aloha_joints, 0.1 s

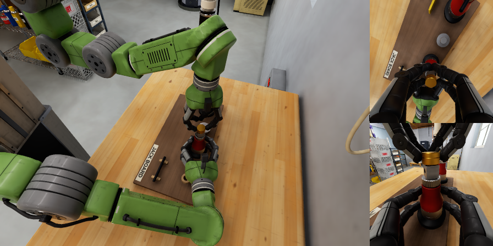R joints 1 4 64 3 115 -114 17, 507 41 64, -12 98 -19, 99 12 0, 26, tips 18 -21 146, 18 22 146, -18 29 146, -18 -29 145. L joints -18 -5 88 34 109 160 -38, 504 59 149, 0 0 -100, 97 26 0, 0, tips 19 6 146, 18 -7 146, -18 -20 146, -18 19 146. Torso joints 801. Base. Camera 488 -290 589, -5 61 -79, 99 11 2
[-0.315, -0.089, 1.534, 0.598, 1.906, 2.796, -0.661, 0.00, 0.019, 0.006, 0.146, 0.018, -0.007, 0.146, -0.018, -0.020, 0.146, -0.018, 0.019, 0.146, 0.014, 0.065, 1.111, 0.051, 2.010, -1.996, 0.292, 0.21, 0.018, -0.021, 0.146, 0.018, 0.022, 0.146, -0.018, 0.029, 0.146, -0.018, -0.029, 0.145, 0.801, 0.000, 0.000, 0.000]

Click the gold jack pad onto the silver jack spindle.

[-0.316, -0.089, 1.521, 0.609, 1.912, 2.789, -0.655, 0.00, 0.019, 0.003, 0.145, 0.018, -0.003, 0.144, -0.018, -0.015, 0.145, -0.018, 0.015, 0.145, 0.015, 0.074, 1.100, 0.050, 2.016, -1.998, 0.288, 0.09, 0.019, -0.007, 0.141, 0.018, 0.005, 0.140, -0.017, 0.012, 0.142, -0.018, -0.010, 0.140, 0.801, 0.000, 0.000, 0.000]
